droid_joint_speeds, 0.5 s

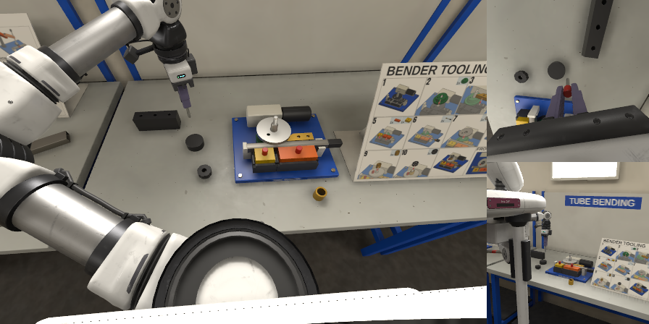R joints -69 105 79 104 73 98 32, 699 121 147, 0 2 -100, 94 35 1, 15. Torso joints 535. Base. Head -4 56. Camera 241 -5 514, 56 -4 -83, -7 -100 0

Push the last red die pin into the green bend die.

[0.33, 0.19, -0.07, 0.36, -0.23, -0.15, -1.00, 1.00, 0.000, 0.000, 0.000, 0.000, 0.00, 0.00]
